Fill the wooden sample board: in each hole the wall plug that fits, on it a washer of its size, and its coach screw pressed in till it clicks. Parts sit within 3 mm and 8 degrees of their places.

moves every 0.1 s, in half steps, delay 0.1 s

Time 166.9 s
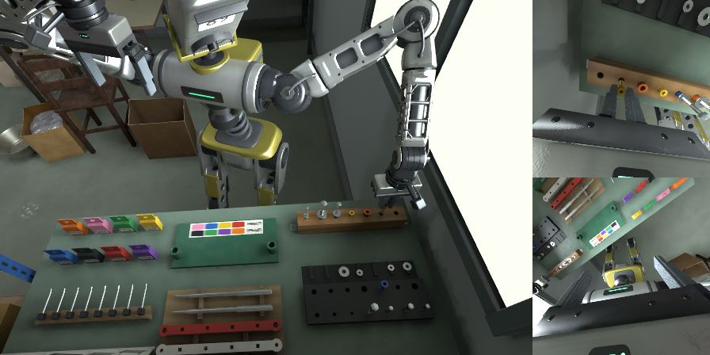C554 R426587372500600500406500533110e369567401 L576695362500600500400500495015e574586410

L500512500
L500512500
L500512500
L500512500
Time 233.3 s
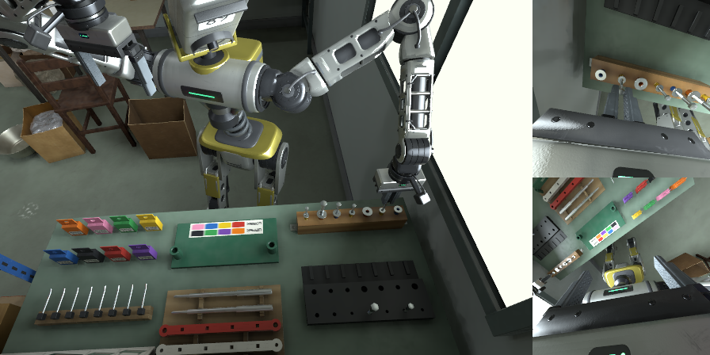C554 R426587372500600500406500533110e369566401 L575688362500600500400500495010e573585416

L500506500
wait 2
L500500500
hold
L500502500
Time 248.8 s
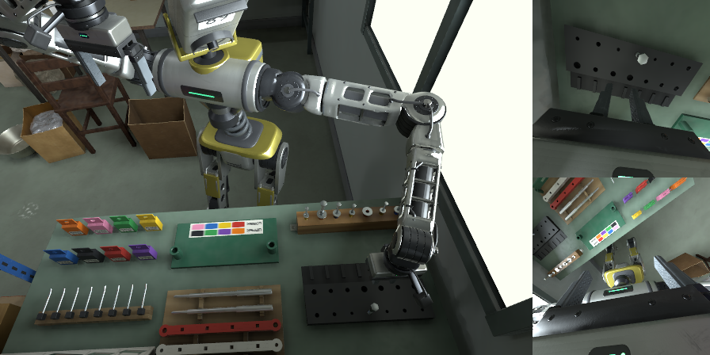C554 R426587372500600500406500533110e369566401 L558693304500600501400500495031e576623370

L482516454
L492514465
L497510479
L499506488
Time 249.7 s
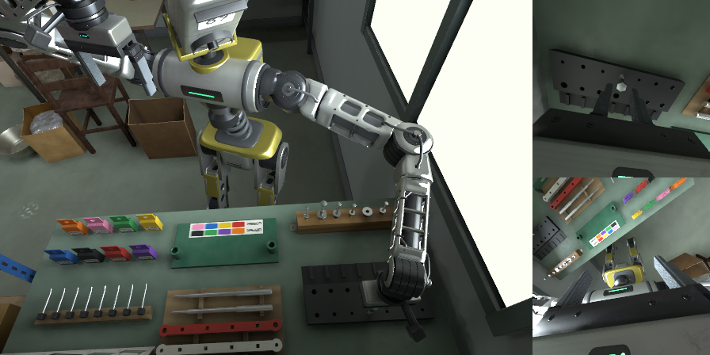C554 R426587372500600500406500533110e369566401 L555696294500600500400500495031e572630363

L501508498
L500516500
L500518500
L498516499
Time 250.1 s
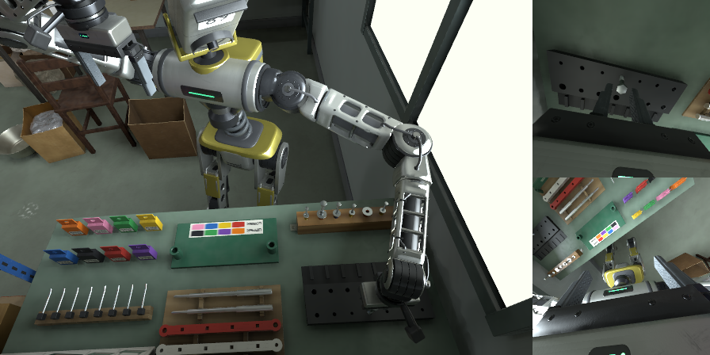C554 R426587372500600500406500533110e369566401 L555699294500600500400500495031e571631363

L498510499
hold
hold
L500500500499500502469
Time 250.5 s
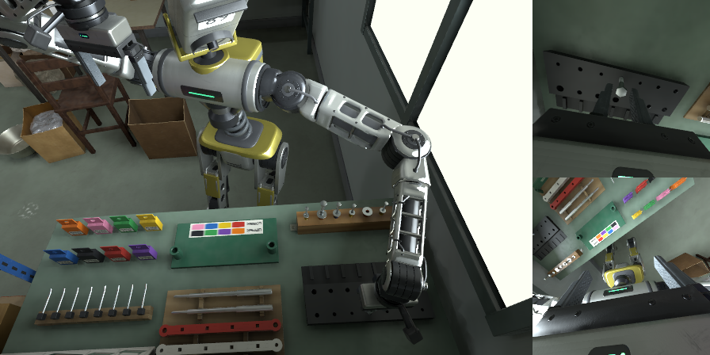C554 R426587372500600500406500533110e369566401 L555700294500600500400500495031e571631362

hold
L501500498500500500500
hold
L500500500
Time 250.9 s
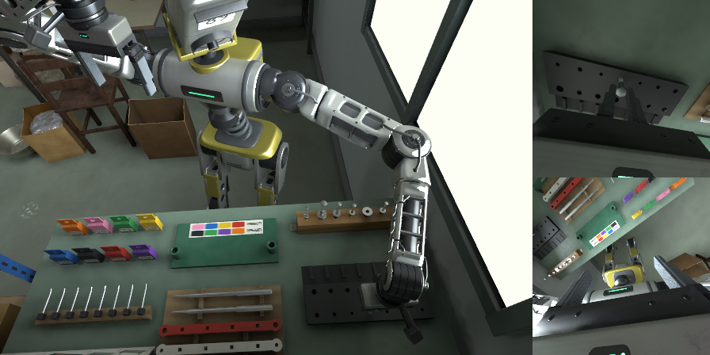C554 R426587372500600500406500533110e369566401 L555700293499600500400499495018e571632362

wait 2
L500494500
L500484500
L500472500
L500462500
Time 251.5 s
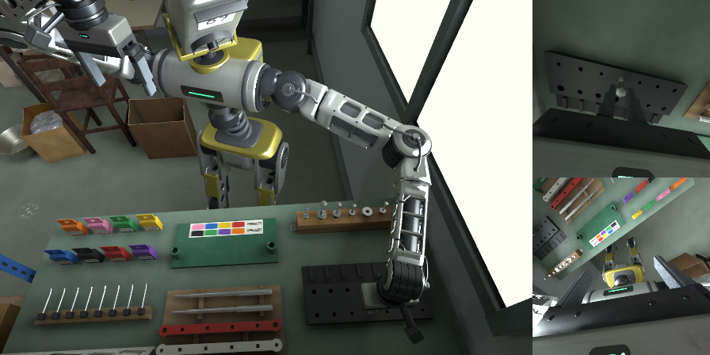C554 R426587372500600500406500533110e369566401 L555698293499600500400499495018e571630363

L499448502
L498440508
L499438526
L499442544
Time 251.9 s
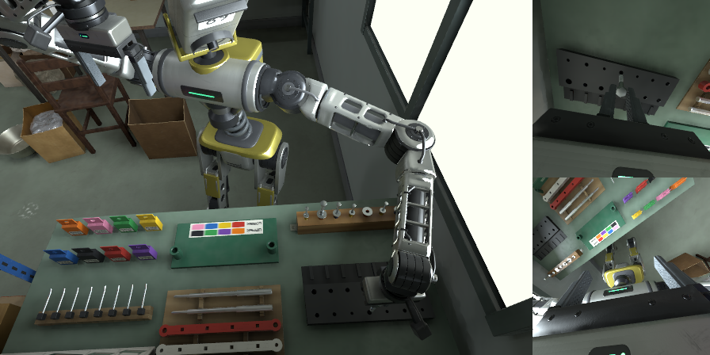C554 R426587372500600500406500533110e369566401 L554688294499600500400499495018e572628364

L503458561
L506474571
L511486576
L513496577e519448568
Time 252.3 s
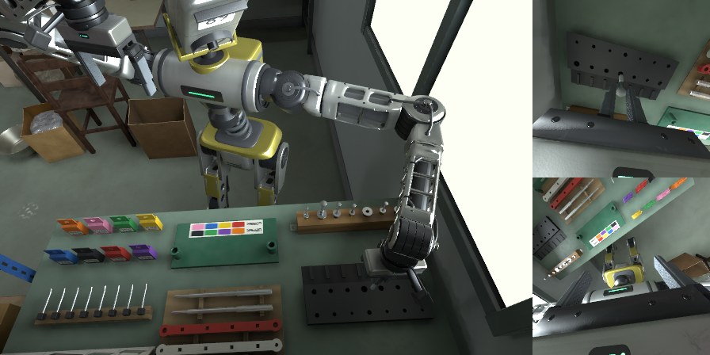C554 R426587372500600500406500533110e369566401 L555678309500600500400500495018e579614379

L517500576e514452570
L518500575e508454568
L518500575e503456565
L518498575
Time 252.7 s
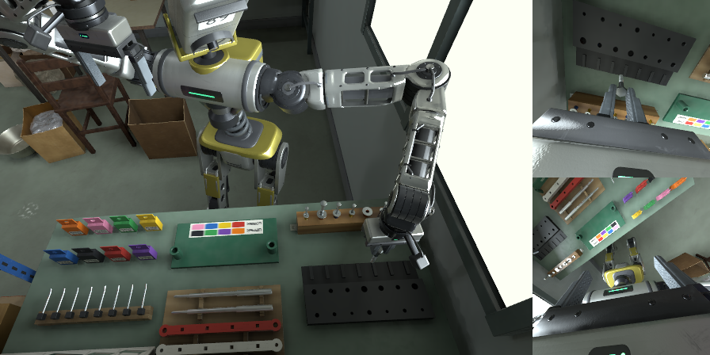C554 R426587372500600500406500533110e369566401 L559678323499600500400499495018e581606390

L518498575
L518500575
L516502576
L513502577
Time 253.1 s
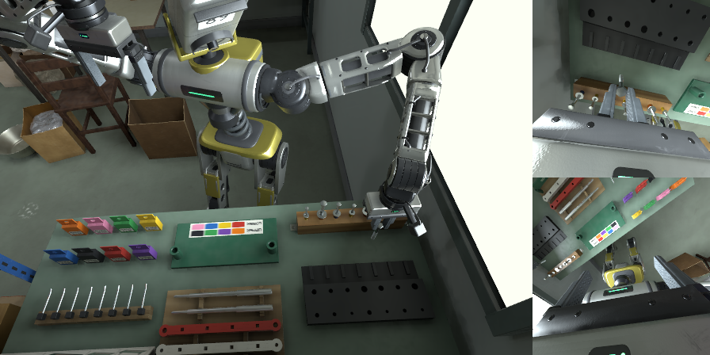C554 R426587372500600500406500533110e369566401 L562678340499600500400499495018e580597405

L509502570
L504504562
L500504548e485490542
L498504537e488494534
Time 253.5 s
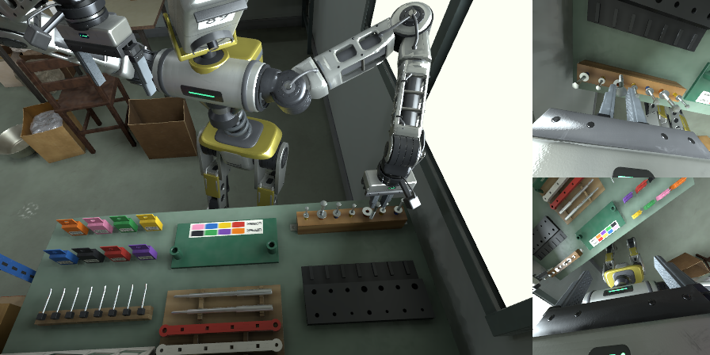C554 R426587372500600500406500533110e369566401 L564679357499600500400499495018e575591421

L499502526
L501500516
hold
hold
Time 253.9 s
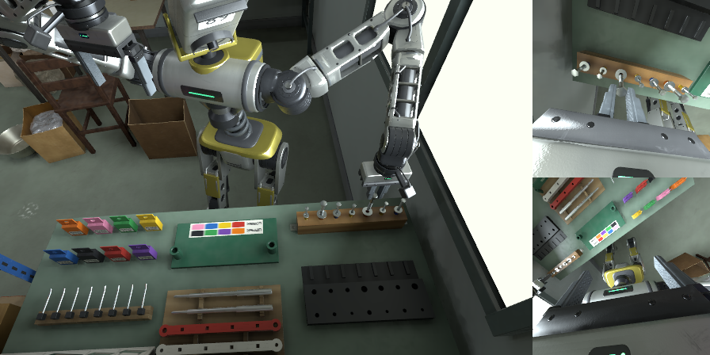C554 R426587372500600500406500533110e369566401 L564679362499600500400499495018e573590424

hold
L500502500
hold
L501502498
L501504498
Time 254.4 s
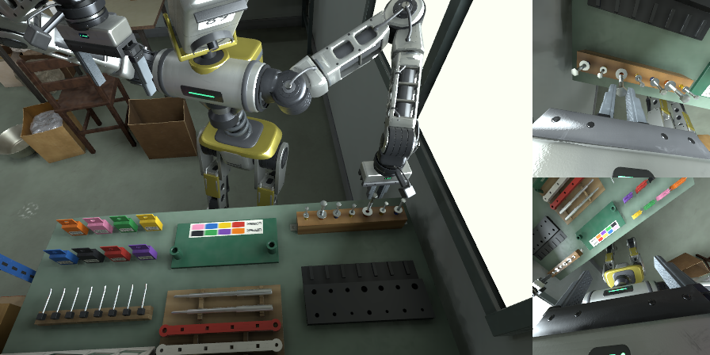C554 R426587372500600500406500533110e369566401 L564680362499600500400499495018e573590424

L500504500
L500506500
L500506500
L500506500
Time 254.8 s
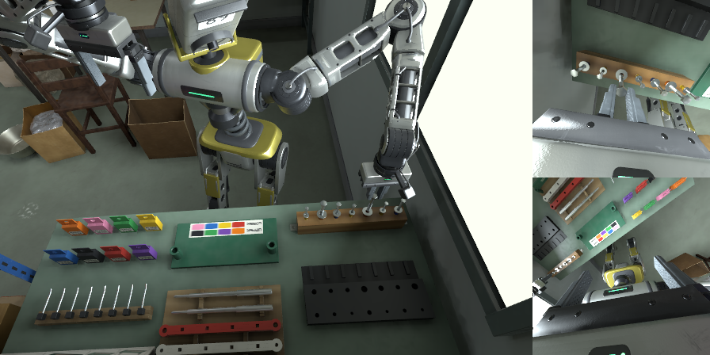C554 R426587372500600500406500533110e369566401 L564681362499600500400499495018e574590424

L500508500
L500508500
L500506500
hold
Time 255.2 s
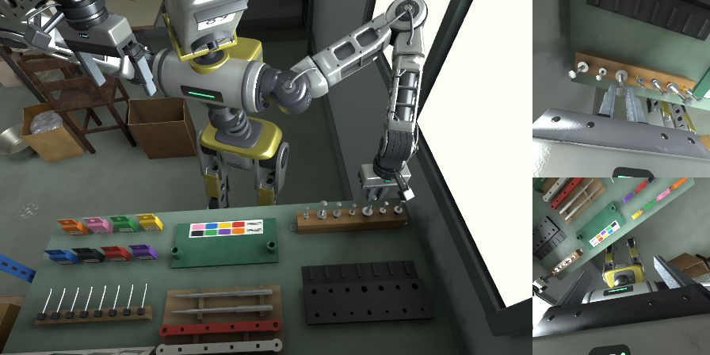C554 R426587372500600500406500533110e369566401 L564682362499600500400499495018e574590423

hold
hold
L498500499
L497502496
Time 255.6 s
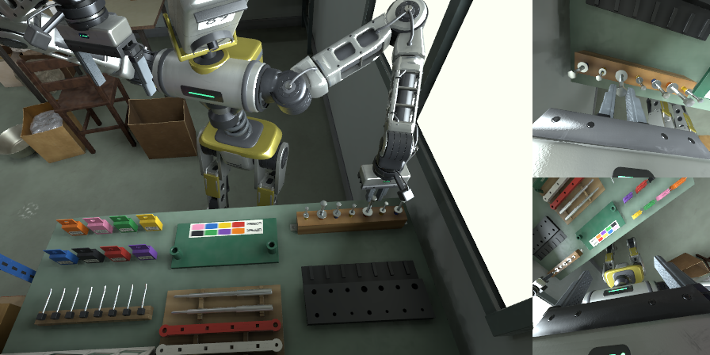C554 R426587372500600500406500533110e369566401 L564683362499600500400499495018e574591423

L497504496
L498508499
L500510500
L500510500
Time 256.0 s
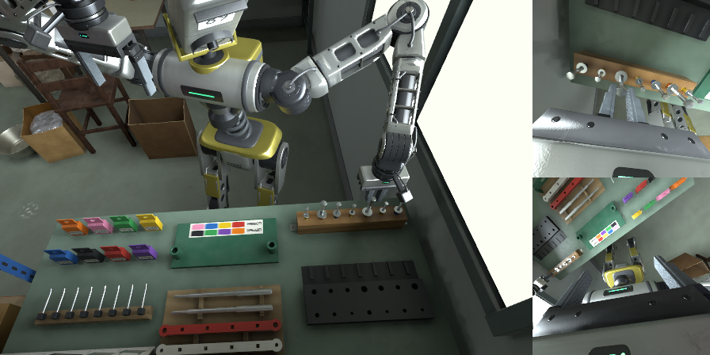C554 R426587372500600500406500533110e369566401 L564684361500600500400500495018e575591422

L500510500
L500512500
L500514500500500500500
L500514500
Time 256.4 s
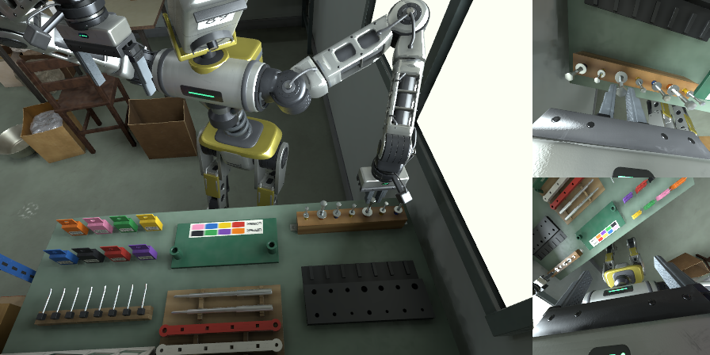C554 R425587372500600500406500533110e369566401 L564685361500600500400500495018e575591421

L500514500
L500514500
L499518502
L502500501
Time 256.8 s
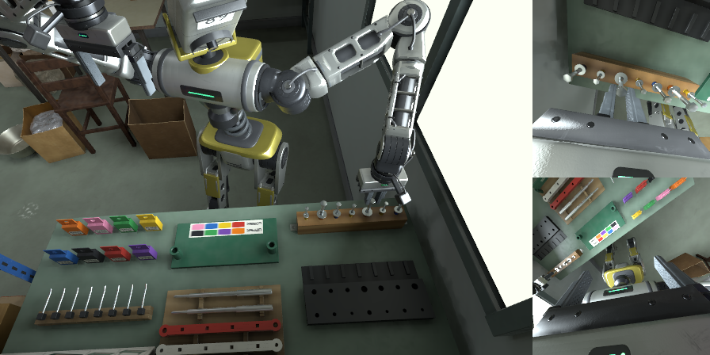C554 R425587372500600500406500533110e369566401 L564686361500600500400500496019e575591420

hold
hold
hold
hold
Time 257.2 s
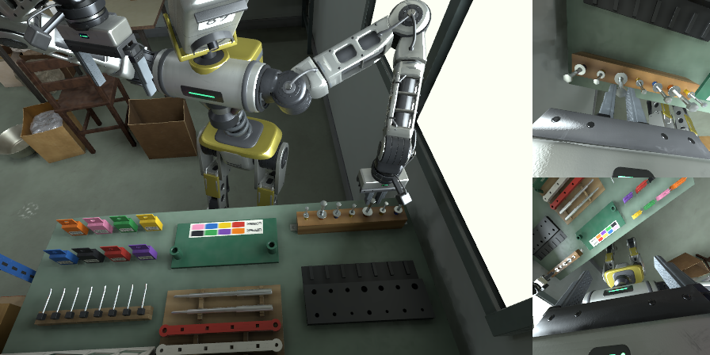C554 R426587372500600500406500533110e369566401 L564686361499600500400499496018e575591420

hold
L499500502500500500516
hold
hold
hold
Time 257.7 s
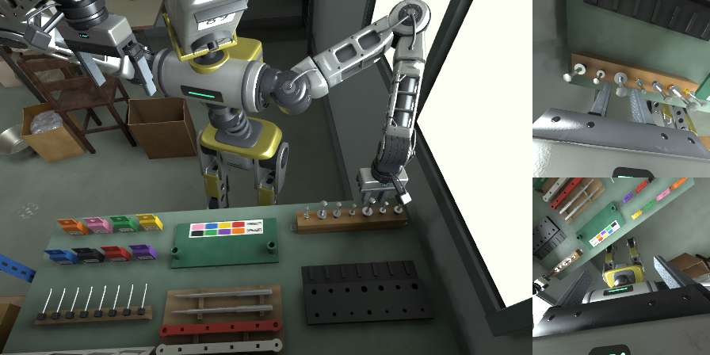C554 R426587372500600500406500533110e369566401 L564686361500600500400500496034e575591421

L500496500
L500488500
L500478500
L498466499
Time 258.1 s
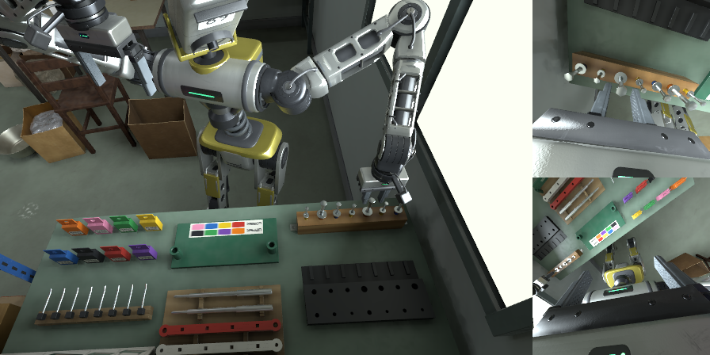C554 R426587372500600500406500533110e369566401 L564684361500600500400500495034e575591421

L495456497
L487446494
L480440491500500500540
L471442486500500500540
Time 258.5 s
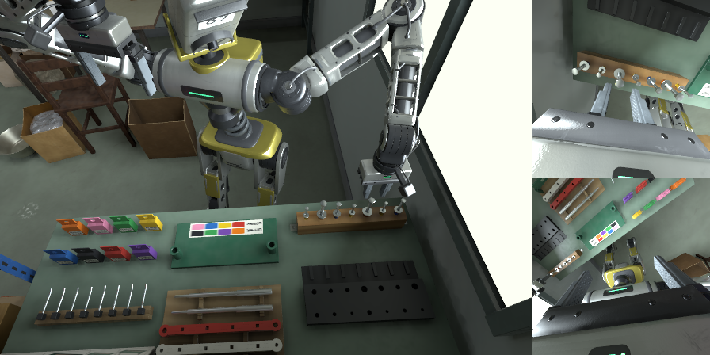C554 R426587372500600500406500533110e369566401 L562673360500600500400500496039e572587425

L469450486500500500525
L473460487
L478470490e504504495
L485480493e508514497
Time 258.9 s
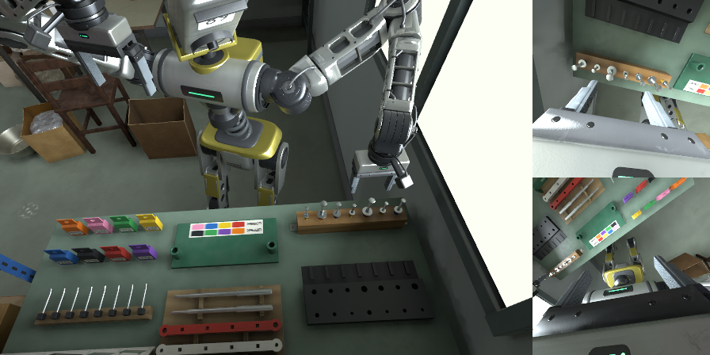C554 R426587372500600500406500533110e369566401 L556663358500600500400500496080e571586425

L491490496e507514499
L496496498e504508497
hold
hold
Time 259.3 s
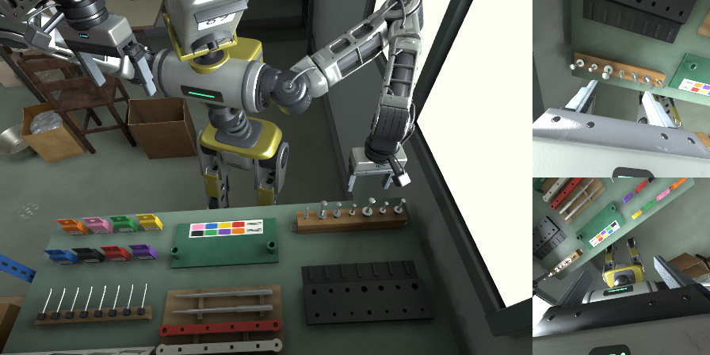C554 R426587372500600500406500533110e369566401 L554661357500600500400500496080e573588424

hold
hold
hold
hold
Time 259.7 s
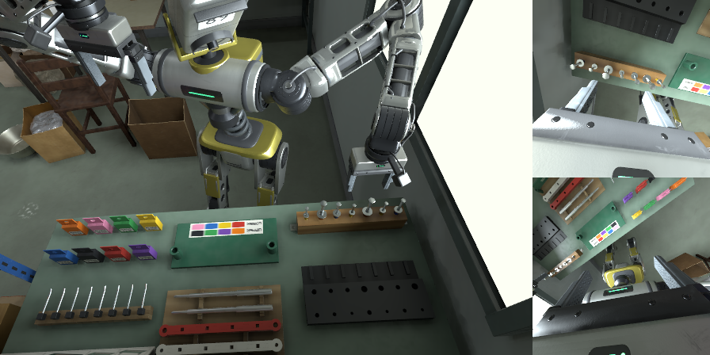C554 R426587372500600500406500533110e369566401 L554661357500600500400500496080e573588424

hold
hold
hold
hold
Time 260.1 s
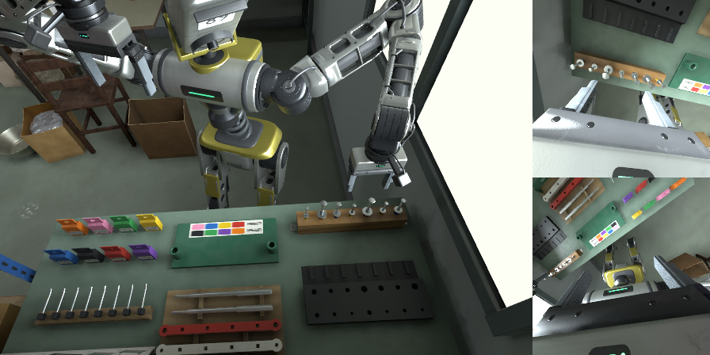C554 R426587372500600500406500533110e369566401 L554661357500600500400500496080e573588424

done
